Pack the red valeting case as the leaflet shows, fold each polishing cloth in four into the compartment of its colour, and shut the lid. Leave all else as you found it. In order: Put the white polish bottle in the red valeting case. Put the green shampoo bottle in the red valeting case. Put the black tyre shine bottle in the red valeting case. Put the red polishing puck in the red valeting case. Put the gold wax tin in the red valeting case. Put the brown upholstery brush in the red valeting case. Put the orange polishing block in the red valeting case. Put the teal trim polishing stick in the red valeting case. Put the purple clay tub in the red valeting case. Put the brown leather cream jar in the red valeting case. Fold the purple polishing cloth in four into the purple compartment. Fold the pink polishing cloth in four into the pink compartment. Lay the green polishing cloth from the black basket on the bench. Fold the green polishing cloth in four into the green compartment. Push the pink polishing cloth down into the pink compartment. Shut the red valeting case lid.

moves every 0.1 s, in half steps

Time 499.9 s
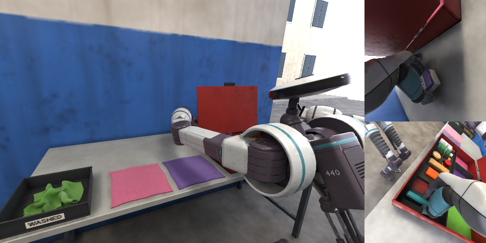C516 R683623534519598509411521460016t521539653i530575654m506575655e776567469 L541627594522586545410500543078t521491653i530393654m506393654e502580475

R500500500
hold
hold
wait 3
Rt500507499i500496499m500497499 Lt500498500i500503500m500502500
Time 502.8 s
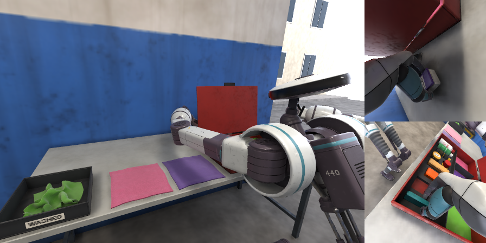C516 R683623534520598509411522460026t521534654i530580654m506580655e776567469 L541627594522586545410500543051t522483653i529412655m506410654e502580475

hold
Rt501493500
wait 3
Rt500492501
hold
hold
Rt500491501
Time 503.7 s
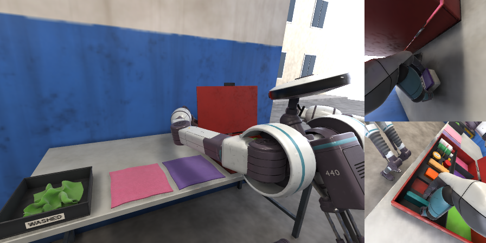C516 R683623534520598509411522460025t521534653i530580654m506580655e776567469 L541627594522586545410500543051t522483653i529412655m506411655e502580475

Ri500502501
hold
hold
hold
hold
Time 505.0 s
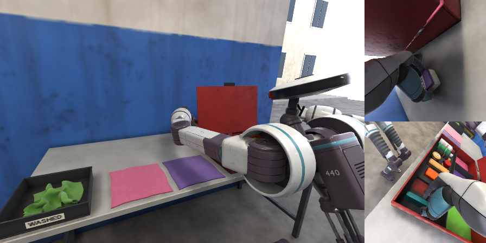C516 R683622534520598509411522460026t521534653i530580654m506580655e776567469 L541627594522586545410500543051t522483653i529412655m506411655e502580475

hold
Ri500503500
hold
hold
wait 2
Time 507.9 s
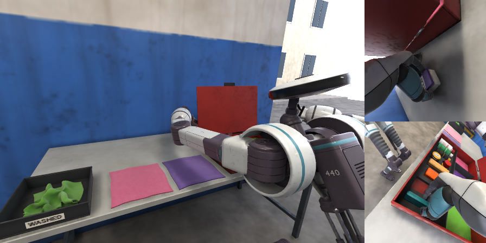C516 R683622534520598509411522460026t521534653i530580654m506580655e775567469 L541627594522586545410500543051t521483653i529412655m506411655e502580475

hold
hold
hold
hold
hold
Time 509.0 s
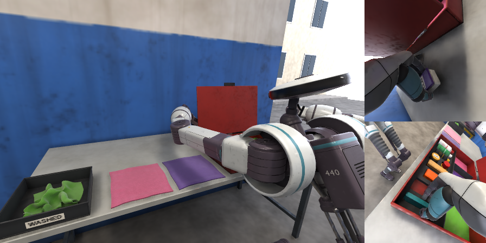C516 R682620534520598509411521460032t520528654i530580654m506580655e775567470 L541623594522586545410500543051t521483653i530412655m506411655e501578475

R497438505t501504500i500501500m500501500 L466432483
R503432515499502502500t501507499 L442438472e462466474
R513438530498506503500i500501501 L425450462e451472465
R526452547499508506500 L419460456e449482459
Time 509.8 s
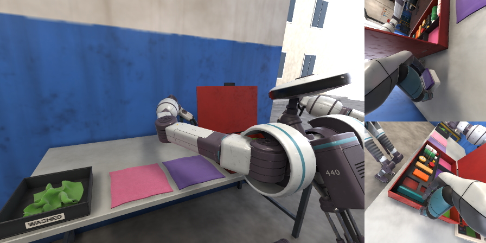C516 R691600550514599505407515467026t521535653i530581654m506581655e773565475 L513603578520586547408500540051t521483653i530412655m506411655e481570459

R537488568500508504500 L429478434498490499500e440498428
R536490569501508503500 L434478430500490500500e441498422
R536494569501508503500 L442478425500490500500e444498417
R534498570500508504500 L455476419500488500500e445498411
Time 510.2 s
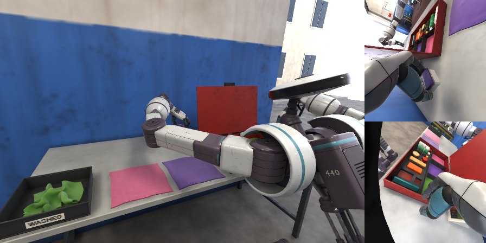C516 R698598565510599504404511472026t521535653i530581655m506581655e770565481 L499598563516586548405499532051t521483653i530412655m506411655e468569442

R531502571498508503500 L478478414498486499500e446500405
R529504574499508502500 L511478412498482499500e449500399
R528506576501508503500 L536482412499480497500e456500401
R528506576501508503500 L550484413499482497500e463496403
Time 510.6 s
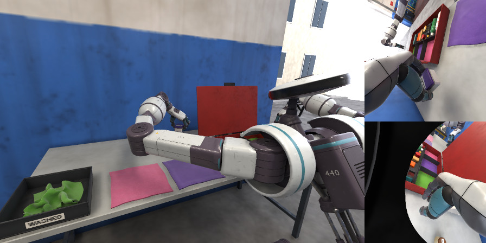C516 R704598580506600501403506478026t521535653i530581655m506581655e764564489 L499594545509586550402499519051t521483653i530412655m506411655e457569420

R526508575501508503500 L554486414499484497500e471496410
R522510575501508503500 L555488416499484497500e476496417
R519512575501508503500 L554492418499484497500e480494422
R518514577501508503500 L556494419499484497500e484494424
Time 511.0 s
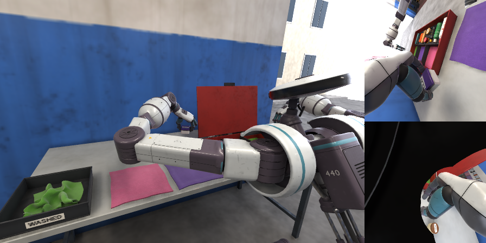C516 R709600594503600500402503483026t521535653i530581655m506581655e757564499 L509592529503586550400499508051t521483653i530412655m506411655e452568402

R515514578501508503500 L559492421499484497500e488490429
R510518575501508503500 L564494421499482497500e490490432
R505522572501506503500e440494556 L570496427498482499500e494490446
R501530567 L579498439498484499500e497490468
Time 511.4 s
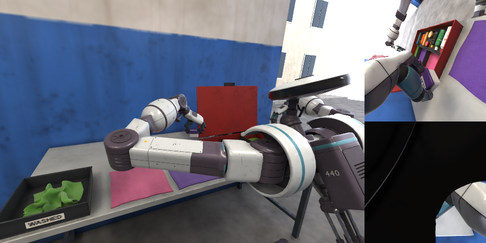C516 R712603610499600499401499489026t521535653i530581655m506581655e744564511 L521591512497586550400500494051t521483653i530412655m506411655e450566388

R497534558 L589500454501486498500e501488491
R496538546 L597504468501488498500e503488518
R497530533 L600502479499490497500e505486540
R498522524 L600500486499490497500e508484555
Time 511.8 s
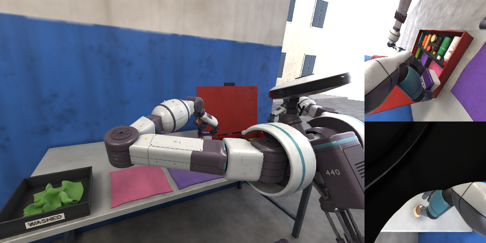C516 R711610622499600499401498489026t521535653i530581655m506581655e732564520 L543591503491586549402500482051t521483653i530412655m506411655e450562391

R498516515 L600500491500490500500e510484568
L601500496500492500500e514480580
R499502502 L601502500501492498500e521480588
L599502504501492498500e529480598
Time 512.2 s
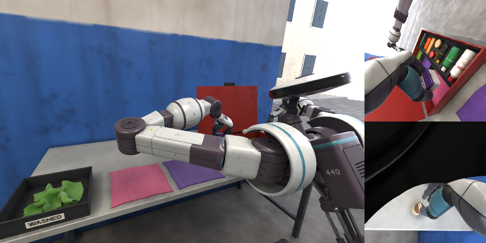C516 R711612624499600500401499489026t521535653i530581654m506581655e730564522 L564591502487587548403500475051t521483653i530412655m506411655e454558407

L600504507500492500500e534480605
L600502511500492500500e543478610
L600498511503492499500e552478610
L599500508501492498500e559482610
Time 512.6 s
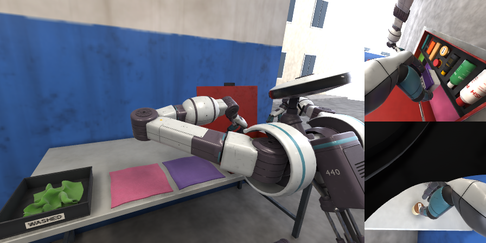C516 R711612624500600500401500489026t521535653i530581655m506581655e730565522 L585592504484587547405500469051t521483653i530412655m506411655e463554431

L600500511501492498500e568482611
L598502515500490500500e576478608
L598504515500490500500e584480606
L600504514503492499500e588484599
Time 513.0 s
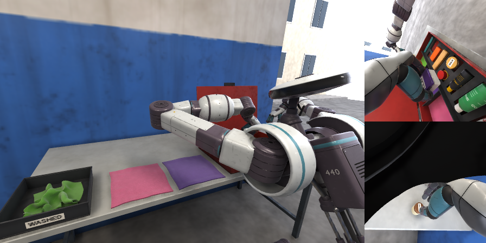C516 R711612624499600500401499489026t521535653i530581655m506581655e730564522 L606592507481587546408500462051t521483653i530412655m506411655e479549454

L599508513502494501500e594490593
L598502517e593484583
L596510514e592494573
L595512515e591498566
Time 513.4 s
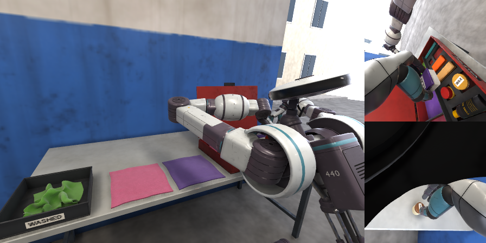C516 R711613623500600500401500489026t521535653i530581655m506581655e730565522 L626594509479587545409499459051t521483653i530412655m506411655e499547472

L596504521501500498500e592496560
L596516518e593506555
L595518520e594506549
L595518522e592504544
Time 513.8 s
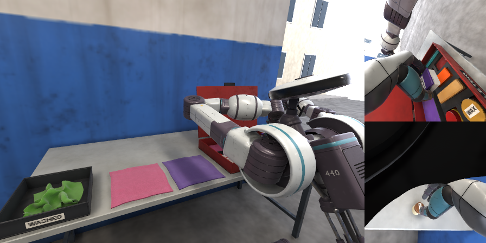C516 R711612624500600500401500489026t521535653i530581654m506581655e730565522 L647596514479587545409499459051t521483653i530412655m506411655e519546484

L594522522e593512539
L592528525e588518535
L583534524e581520528
L566552522e563532522
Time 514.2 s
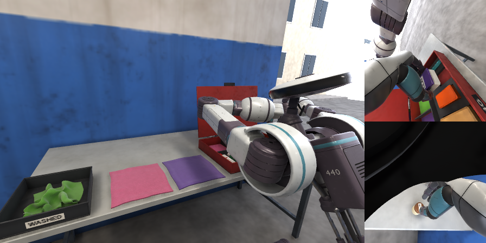C516 R711612624500600500401500489026t521535653i530581654m506581655e730564522 L666602518479587545409499459051t521483653i530412655m506411655e539548492

L543558518e542538515
L524560511e522538510
L510552503
L504542500
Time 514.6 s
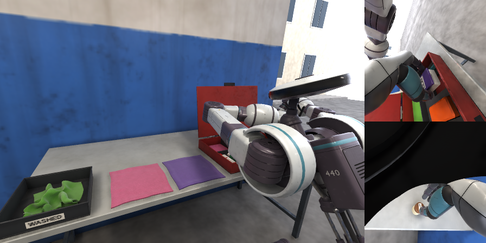C516 R711612624500600500401500489026t521535653i530581655m506581655e730565522 L673614521479587545409499459051t521483653i530412655m506411655e546556494

L502524501
hold
hold
L500500500
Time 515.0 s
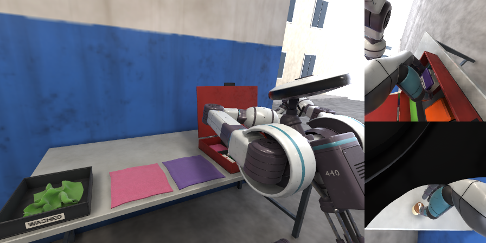C516 R711612624500600500401500489026t521535653i530581655m506581655e730565522 L673617521479587546409500459051t521483653i530412655m506411655e546558495

hold
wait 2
Rt500497500i500503500m500503500
R500502500t500494500i500507500m500506500 L500500500
R500506500t500490500i500510500m500510500 L500502500
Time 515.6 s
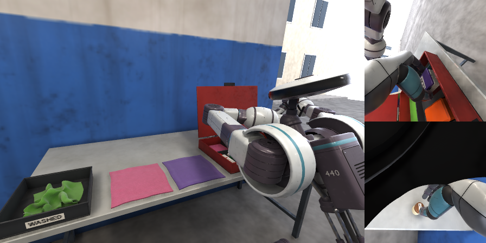C516 R711612624500600500401500489031t521532653i530583654m506584655e730565522 L673617521479587546409500459051t521483653i530412655m506411655e546558495

R502510501t500489500i500511500m500511500 L498504499
R502512501t500489500i500510500m500511500 L498504499500498500500
R500512500i500507500m500507500 L499504502
R500512500 L500504500
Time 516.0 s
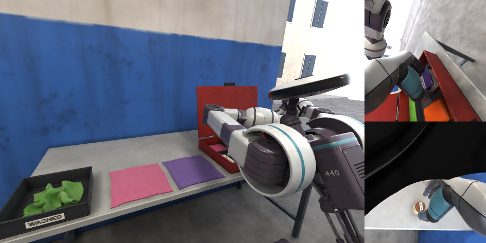C516 R711615624500600500401500489055t521520653i530596655m506596655e730566522 L673618521479587545409500458051t521483653i530412655m506411655e546559495

R501512498 L500504500498500499500
R501512498501500498500 L500504500
R500512500
R500510500 L500502500e500512500
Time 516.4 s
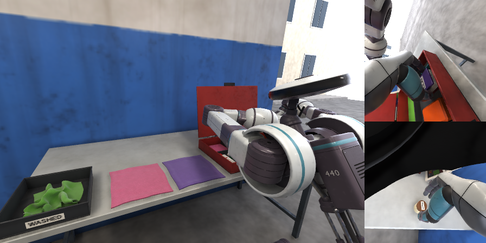C516 R711617624500600500401500489058t521519653i530597655m506597655e731567522 L673619521479587545409500458051t521483653i530412655m506411655e546560495

R500510500 L500504500e500524500
R500512500 L500506500e500528500
R500514500 Le500528500
R500512500 L500504500
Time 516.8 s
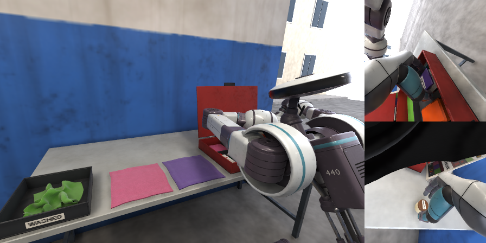C516 R711619624500600500401500489058t521519653i530597655m506597655e731568522 L673620521480587545409500458051t521483653i530412655m506411655e546565495

R500512500 L500504500
R500512500 L498504499
R500510500 L498504499
R500510500 L500504500
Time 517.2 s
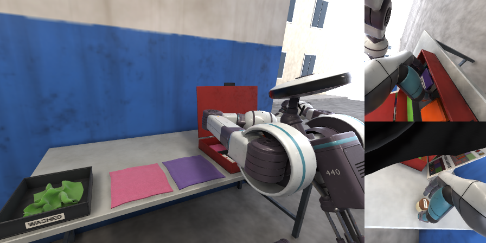C516 R711622624500600500401500489058t521519653i530597655m506597655e730569522 L673621521479587545409500458051t521483653i530412655m506411655e545567495

R500512500 L500504500
R500512500 L500504500
R500508500 L500506500
R500500500 L500500500
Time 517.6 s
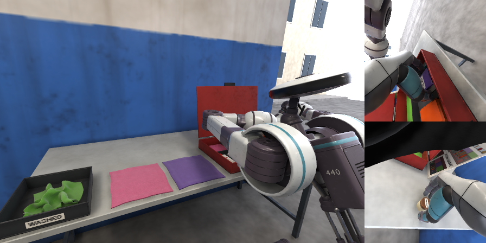C516 R711624624500600500401500489058t521519653i530597655m506597655e730570522 L673622521479587545409500458051t520483653i530412655m506410655e546567495

hold
hold
hold
hold
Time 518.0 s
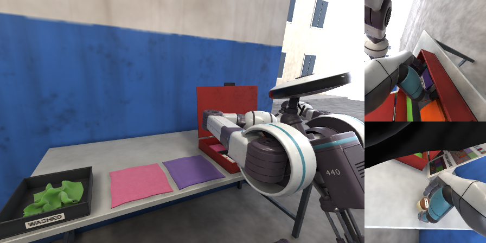C516 R711624624500600500401500489058t521519653i530597655m506597655e730569522 L673622521479587545409500458052t521483653i530412655m506410655e546567495

hold
hold
hold
hold
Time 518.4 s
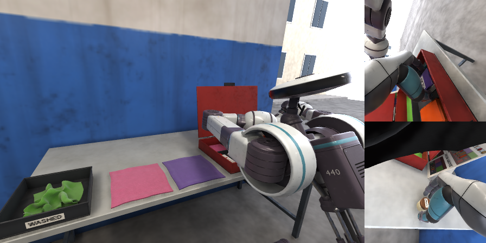C516 R711624624500600500401500489058t521519653i530597655m506597655e730569522 L673622521479587545409500458052t521483653i530412655m506410655e546567495

hold
hold
hold
hold
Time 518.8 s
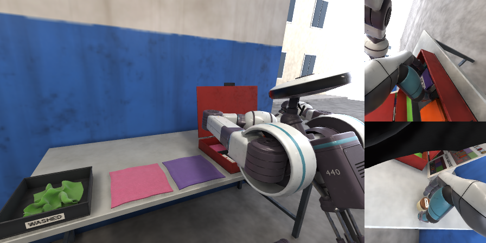C516 R711624624500600500401500489058t521519653i530597655m506597655e730569522 L673622521479587545409500458052t521483653i530412655m506410655e546567495

hold
hold
hold
hold
